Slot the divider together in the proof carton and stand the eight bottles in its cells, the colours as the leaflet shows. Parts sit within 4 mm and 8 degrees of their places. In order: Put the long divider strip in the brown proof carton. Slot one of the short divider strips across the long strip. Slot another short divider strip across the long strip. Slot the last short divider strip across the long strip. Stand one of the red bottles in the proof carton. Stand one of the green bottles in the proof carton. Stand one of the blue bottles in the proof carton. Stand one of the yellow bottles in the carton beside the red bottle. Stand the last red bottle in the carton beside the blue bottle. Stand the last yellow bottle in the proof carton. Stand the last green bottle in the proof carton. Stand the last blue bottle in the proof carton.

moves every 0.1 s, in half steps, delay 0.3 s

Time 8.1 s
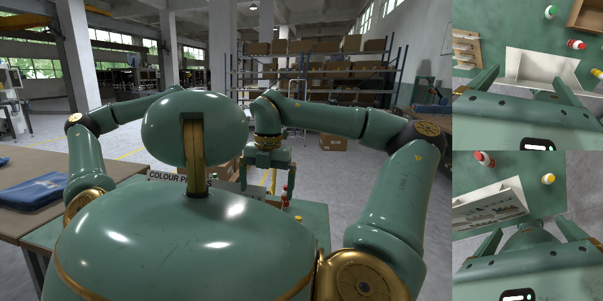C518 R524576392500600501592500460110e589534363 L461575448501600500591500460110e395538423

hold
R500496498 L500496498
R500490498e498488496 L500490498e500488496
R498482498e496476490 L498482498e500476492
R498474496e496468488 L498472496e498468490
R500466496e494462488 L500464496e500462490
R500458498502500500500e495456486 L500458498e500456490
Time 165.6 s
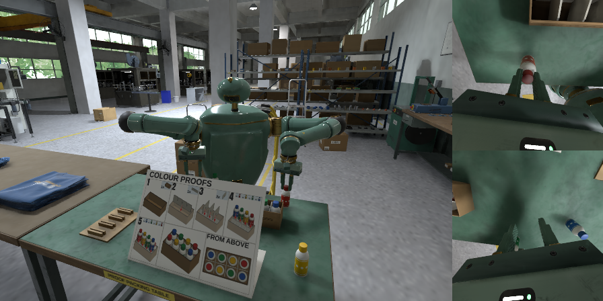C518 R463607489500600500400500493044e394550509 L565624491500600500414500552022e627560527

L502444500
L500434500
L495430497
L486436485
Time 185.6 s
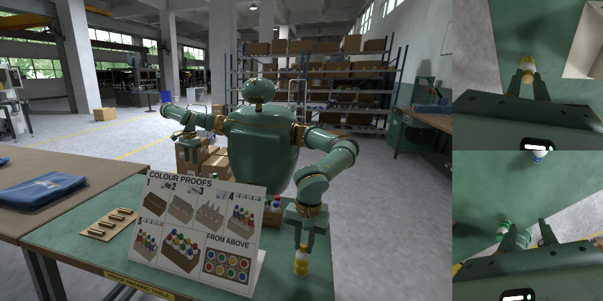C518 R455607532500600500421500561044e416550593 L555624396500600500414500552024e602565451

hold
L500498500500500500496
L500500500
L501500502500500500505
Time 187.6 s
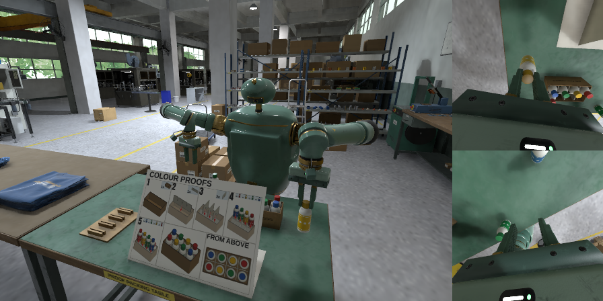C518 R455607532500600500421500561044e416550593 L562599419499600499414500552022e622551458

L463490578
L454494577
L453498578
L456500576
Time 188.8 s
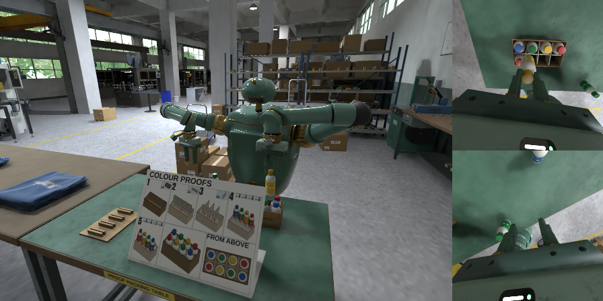C518 R455607532500600500421500561044e416550593 L541595467500600500414500552022e613537461

L501516502
hold
hold
hold
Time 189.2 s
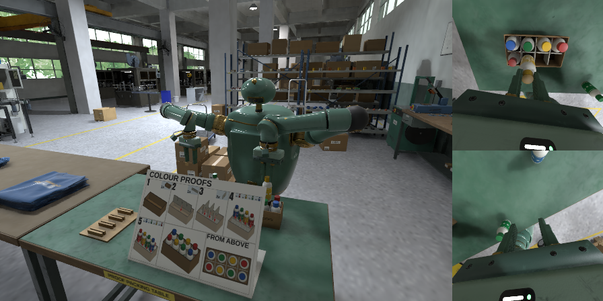C518 R455607532500600500421500561044e416550593 L540604470500600500414500552022e611540459

L501500502
L501504502
L500508500
L500506500
L501504502
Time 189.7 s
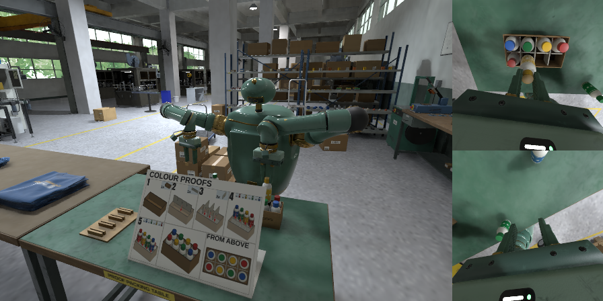C518 R455607532500600500421500561044e416550593 L540605470500600500414500552022e611541459

L501506502
L501508502
L500508500
L502508499
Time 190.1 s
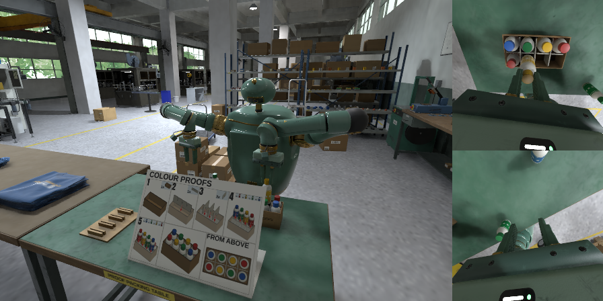C518 R455607532500600500421500561044e416550593 L540606470500600500414500552022e610541458

L502510499
L500510500
L500510500
L498510501
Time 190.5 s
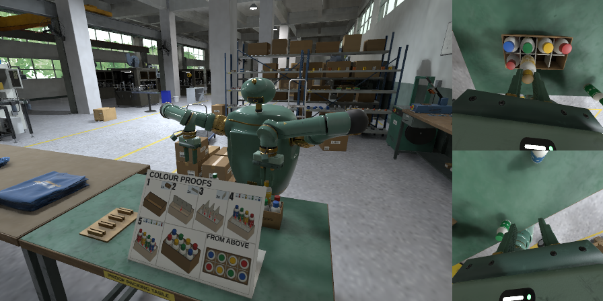C518 R455607532500600500421500561044e416550593 L540609470500600500414500552022e610543458

L498508501
L500508500
L503508501
L503510501
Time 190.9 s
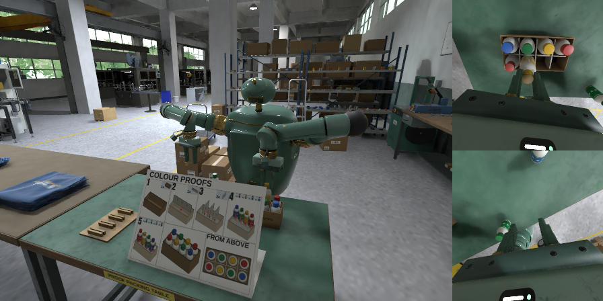C518 R455607532500600500421500561044e416550593 L540611470500600500414500552022e610544457

L501510502
L499508503
L501508502
L503510501
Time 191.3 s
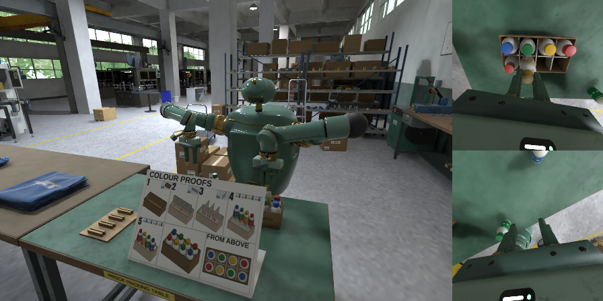C518 R455607532500600500421500561044e416550593 L540613470500600500414500552022e610545457

L503510501
L501510502
L498510501
L500510500
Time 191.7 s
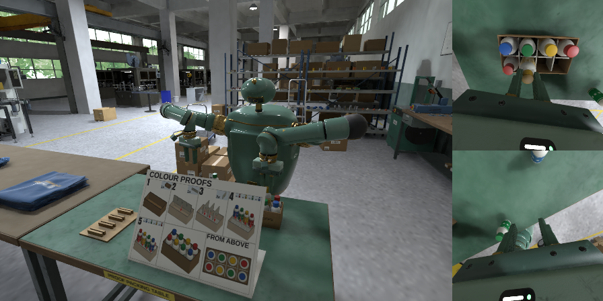C518 R455607532500600500421500561044e416550593 L540616470500600500414500552022e609546456

L501510502
L501510502
L500508500
L500508500
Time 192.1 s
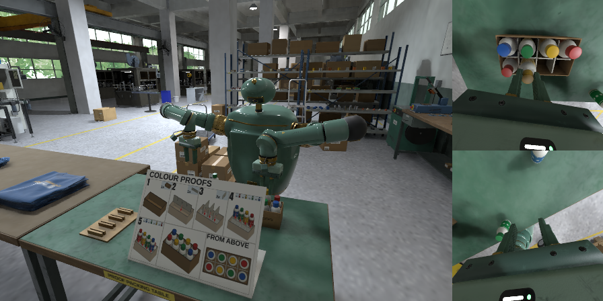C518 R455607532500600500421500561044e416550593 L540618470500600500414500552022e609547456

L500510500
L500510500
L500508500
L501508502
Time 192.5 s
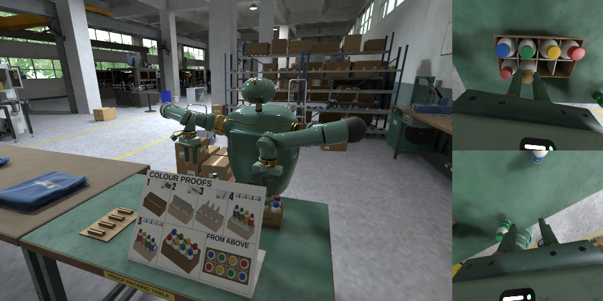C518 R455607532500600500421500561044e416550593 L540620470500600500414500552022e608549455

L501506502
L500504500
L500502500
L502502499
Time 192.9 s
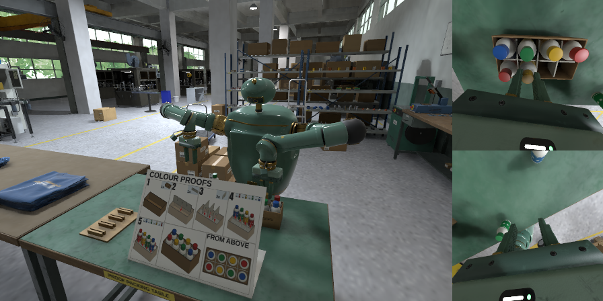C518 R455607532500600500421500561044e416550593 L540622470500600500414500552022e608550455

L503504501
L503504501
L500500500
hold
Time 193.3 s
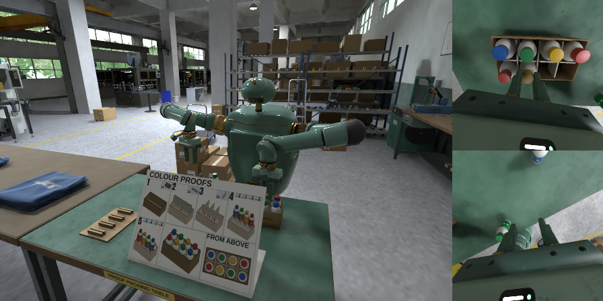C518 R455607532500600500421500561044e416550593 L540623470500600500414500552022e608551454

hold
hold
hold
hold
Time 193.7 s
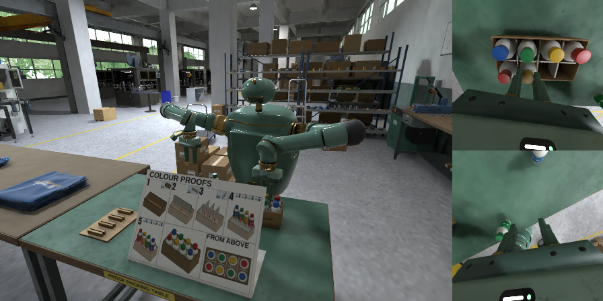C518 R455607532500600500421500561044e416550593 L540623470500600500414500552022e608551454

L501500502500500500514
L503500501498500501512
hold
L500498500500500500500
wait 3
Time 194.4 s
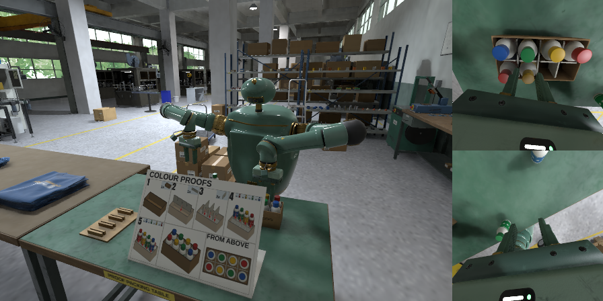C518 R455607532500600500421500561044e416550593 L540624470500600500414500552034e608551454

hold
R506500500 L501484502500500500503
R513500499 L501470502
R522502496500498500500 L502468499
R529504493 L502468499
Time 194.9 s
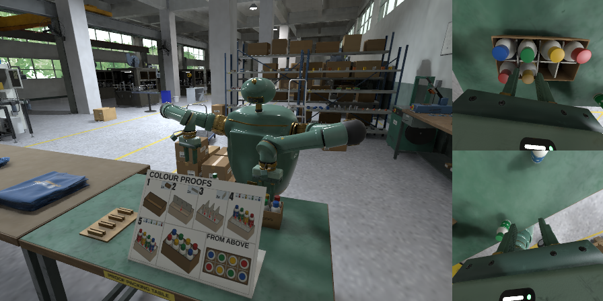C518 R455607532500600500421500561044e416550593 L540623470500600500414500552034e608551454

R536506493500498500500 L505456496
R541506495500498500503 L511442494500502500505
R541508495 L526434484500506500500
R540508493499498498500 L541434472500510500513
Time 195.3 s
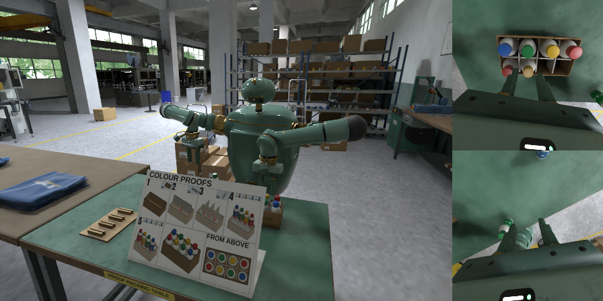C518 R459607531500600500421500561044e417549589 L540617470500600500414500552037e609547456

R541508491499496498500 L552448463500514500500
R543508490 L556458457499516498513
R544506492500498500500 L559462452499516498500
R541506495 L558462450499516498513
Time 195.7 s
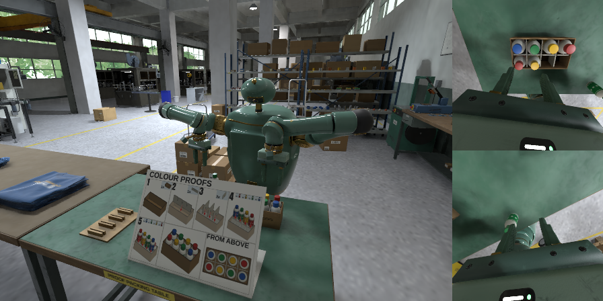C518 R468609530500600500420500560047e418548581 L545603466499600500417499555055e617543460

R538512494498498501500 L561460451499516498500
R534520494 L562460455499516498513
R528526494499498498500 L562464455499514498500
R520530497499496498500 L561466453499514498513
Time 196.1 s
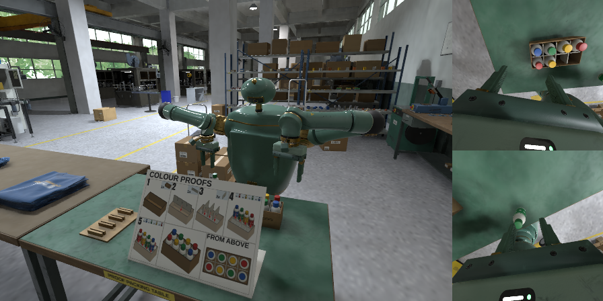C518 R477611528500600500419500558047e420547571 L558594456499600500424499565081e630545464

R511532500 L560464454499516498500
R505532502500498500500 L562462455499516498503
R503524501 L559464458499514498500
R501516502500500500496 L552470461499512498500e513482518
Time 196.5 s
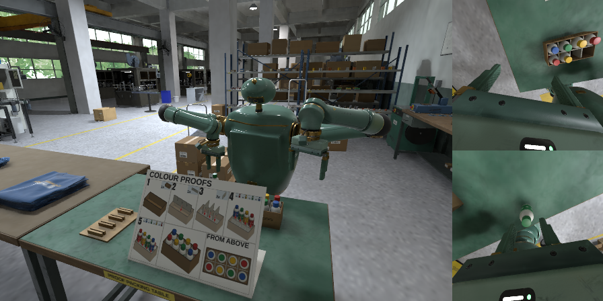C518 R483616527500600500418500557047e422550563 L571586446499600500432499573107e638548468

R501514502 L538478471499508498500e510472520
R501516502 L523484483499506498500e503476514
R501510502 L512494491
hold
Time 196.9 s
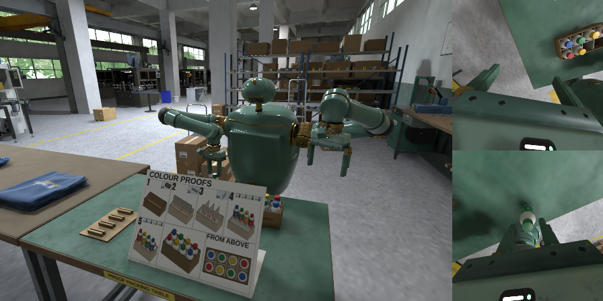C518 R484622527500600500417500556043e422553561 L583578437499600500441499581110e642548472

hold
hold
hold
hold
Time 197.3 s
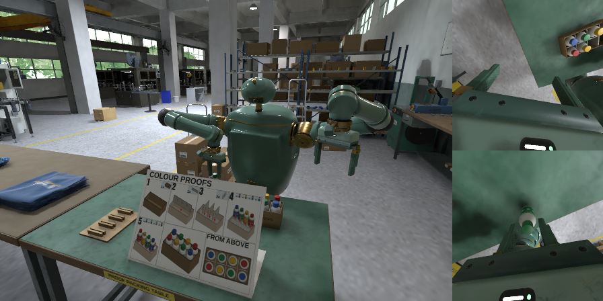C518 R484624527500600500417500556043e422554561 L587577434499600500443500582110e643545474

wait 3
R501500504500500500496
hold
R501500504500498500496
R501500502500500500496
R500500500500500500496
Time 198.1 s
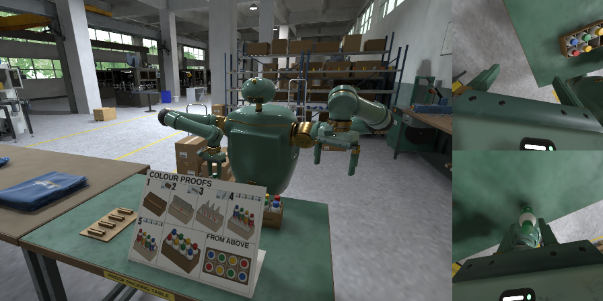C518 R484624527500600500417500556041e422554561 L587577434500600500443500582110e643545474

R500498500500500500496
R501498502500500500496
R501498502500500500496
R500500500500500500496
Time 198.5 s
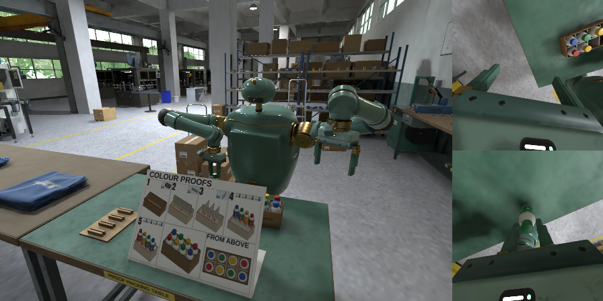C518 R484624527500600500417500556033e422554561 L587577434500600500443500582110e643545474

R500500500500500500496
R500500500500500500496
R501500502500500500496
R501500502500500500496
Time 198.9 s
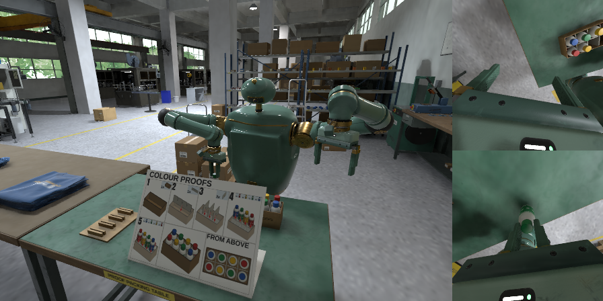C518 R484624527500600500417500556025e422554561 L587577434500600500443500582110e643545474

hold
R500498500500500500496
hold
R500500500500500500505
R501500502
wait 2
R501488502
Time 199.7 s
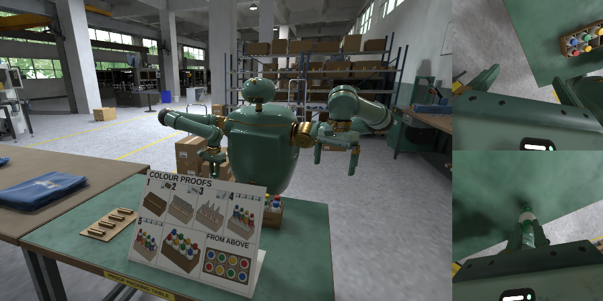C518 R484624527500600500417500556021e422554561 L587577434500600500443500582110e643545474

R501474502
R503456501
R502440499
R504428499
R507422497500500500500
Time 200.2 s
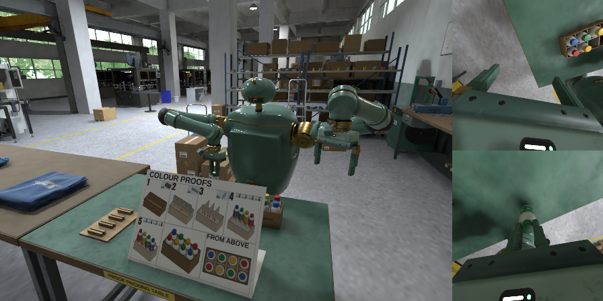C518 R484622528500600500417500556021e422552561 L587577434500600500443500582110e643545474

R523434481
R540452459e537464456
R547474444e544474441
R549492437 L500500500
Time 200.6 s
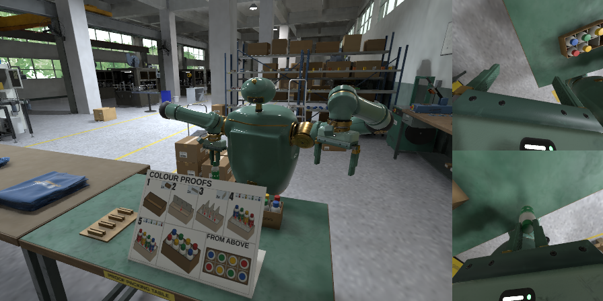C518 R485607527500600499417500556021e424544564 L587577434500600500443500582110e643545474

R549500438
R551500438
R553500437
R553502437
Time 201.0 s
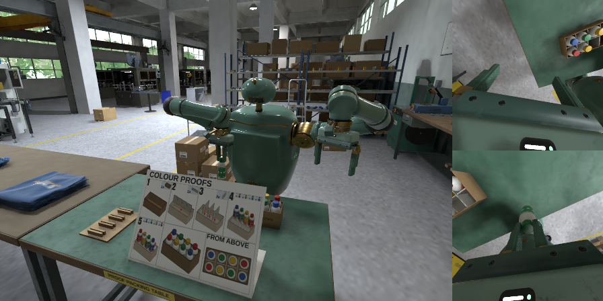C518 R495600516499600500417499556021e433539552 L587577434500600500443500582110e643545473

R553502437
R555502436
R555502436
R554502434
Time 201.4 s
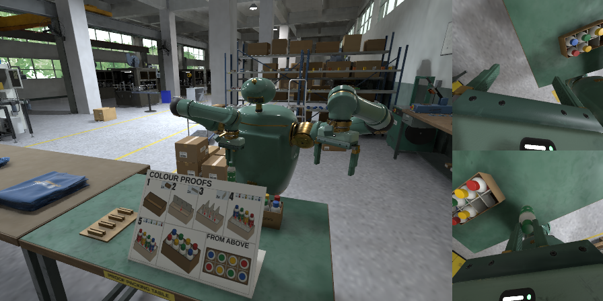C518 R506600502500600500417499556021e445538539 L586577434500600500443500582110e643545473

R553502437
R550502440
R545508444
R540514453
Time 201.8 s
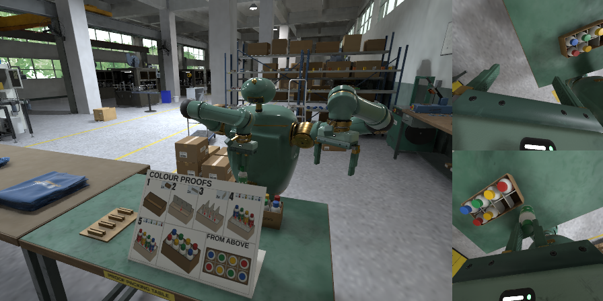C518 R518600488500600500417499556021e460539529 L586577434500600500443500582110e643545473

R527520469
R511524485
R502516495
hold
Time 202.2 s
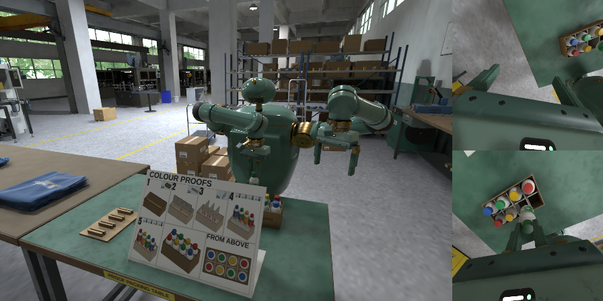C518 R529602476500600501417499556021e474542522 L586577434500600500443500582110e643545473

hold
hold
R496500501
R493500503
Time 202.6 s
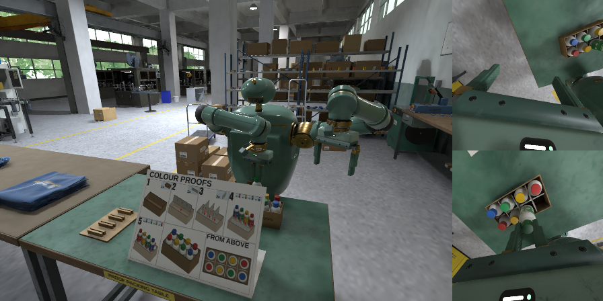C518 R530605474500600500417500556021e476544521 L586577434500600500443500582110e643545473

R494500502
R497500503
R499500503
hold
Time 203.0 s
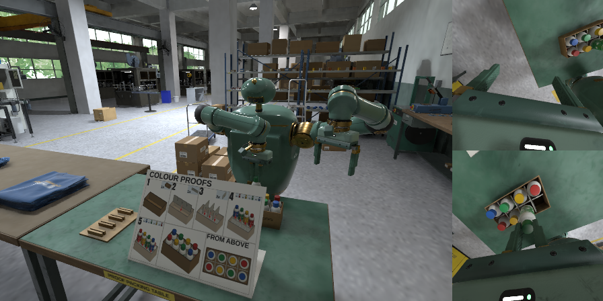C518 R529605474500600500417500556021e475544521 L586577434500600500443500582110e643545473

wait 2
R501500502
R501502502
R501506502
R498508501
R500508500
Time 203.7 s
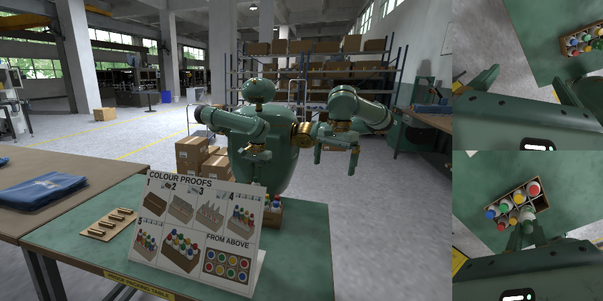C518 R529606474500600500417500556021e475544521 L586577434500600500443500582110e643545473

R501510502
R501510502
R501510502
R500510500
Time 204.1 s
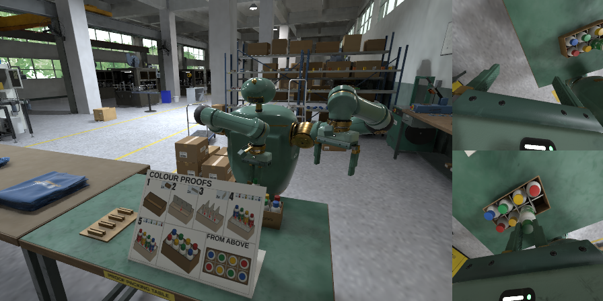C518 R529608474500600500417500556021e474545521 L586577434500600500443500582110e643545473

R498510501
R498508501
R498510501
R499512503
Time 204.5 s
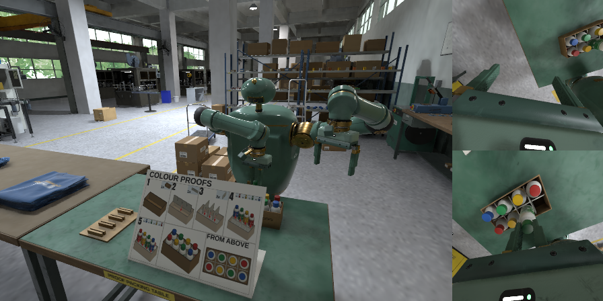C518 R529610474500600500417500556021e474547520 L586577434500600500443500582110e643545473

R501510502
R503508501
R503508501
R501510502
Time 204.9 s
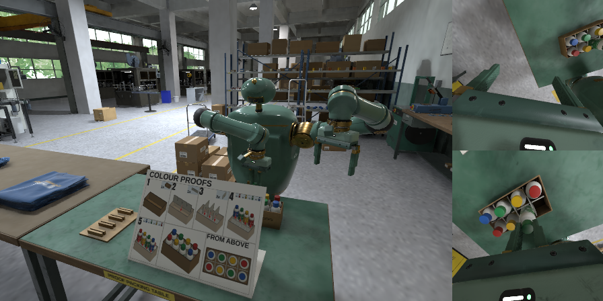C518 R529613474500600500417500556021e474548520 L586577434500600500443500582110e643545473

R501510502
R501508502
R501510502
R500510500
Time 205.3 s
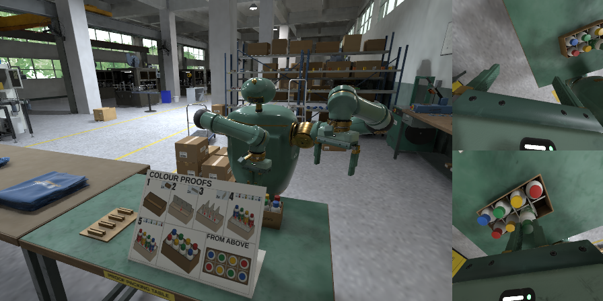C518 R529615474500600500417500556021e474549520 L586577434500600500443500582110e643545473

R498510501
R498510501
R499510503
R500510500
